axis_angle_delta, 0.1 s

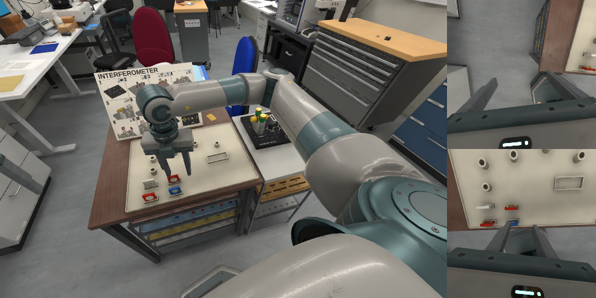R 484 -79 860, 0 -1 -100, -41 -91 1, 55. L 561 331 937, 0 0 -100, -1 -100 0, 128. Camera 124 -39 1338, 58 -34 -74, -50 -86 0

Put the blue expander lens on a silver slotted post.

right position: -0.7 2.8 -1.4; rotation: 0.05 -0.02 1.00 8.7
left position: 0.0 0.0 0.0
